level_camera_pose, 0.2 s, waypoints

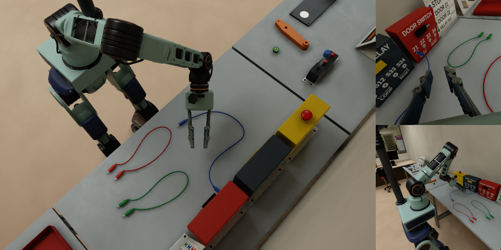R 8 1060 407, -2 61 -80, -100 0 2, 34. Base. Camera 1174, -3 91 41, 100 3 0
R502765352498561420400500502034 B500500500

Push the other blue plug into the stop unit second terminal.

R499767363476560424404499530034
